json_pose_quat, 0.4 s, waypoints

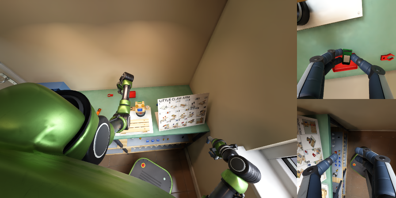R 400 -241 982, 26 -1 -97, -75 -63 -19, 41, tips 0 -30 145, 12 28 147, -12 29 147. L 538 528 918, 0 0 -100, -28 96 0, 18, tips 0 18 145, 12 -16 146, -12 -17 146. Base. Camera 99 36 1655, 54 28 -79, 46 -89 0
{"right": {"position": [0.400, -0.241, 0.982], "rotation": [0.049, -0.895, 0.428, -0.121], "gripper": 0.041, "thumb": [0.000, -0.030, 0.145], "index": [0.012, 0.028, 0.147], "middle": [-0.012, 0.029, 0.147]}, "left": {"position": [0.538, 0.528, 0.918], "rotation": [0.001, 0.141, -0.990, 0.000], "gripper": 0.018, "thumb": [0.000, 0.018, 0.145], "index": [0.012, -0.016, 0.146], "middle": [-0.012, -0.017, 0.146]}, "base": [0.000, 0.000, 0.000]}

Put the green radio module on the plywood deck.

{"right": {"thumb": [0.000, -0.029, 0.145], "index": [0.012, 0.029, 0.147]}, "left": {"position": [0.535, 0.493, 0.972], "rotation": [0.004, -0.064, -0.998, 0.001], "gripper": 0.003, "thumb": [0.000, 0.011, 0.142], "index": [0.012, -0.010, 0.144], "middle": [-0.012, -0.012, 0.144]}}
